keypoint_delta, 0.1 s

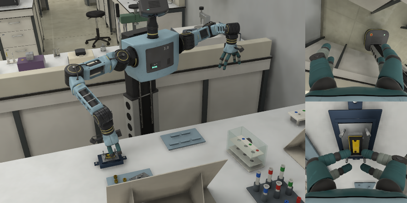R -209 954 1239, 17 98 4, -27 1 96, 19, tips 19 -17 109, 19 18 109, -19 17 109, -19 -17 109. L 438 777 1859, 0 100 0, -81 0 -59, 112, tips 19 66 131, 19 -66 131, -19 -66 131, -19 66 131. Base. Camera 988, -2 48 88, 100 4 0

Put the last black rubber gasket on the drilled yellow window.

R501500498498499503501499495t500500500i500500500m500500500r500500500 L500500500 B500500500
